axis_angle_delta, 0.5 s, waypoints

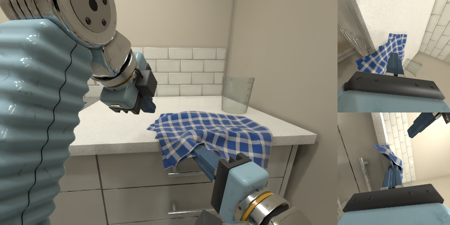R 69 356 916, -33 94 8, 3 -8 100, 2. L -39 423 1002, 30 71 -64, 24 59 77, 0. Camera -21 94 1088, 9 95 -29, 100 -9 0

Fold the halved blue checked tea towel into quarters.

right position: 0.0 0.0 0.0; rotation: -0.89 -0.04 0.45 0.1; gripper: 0.0
left position: 2.6 7.5 -0.6; rotation: -0.60 0.18 0.78 16.8
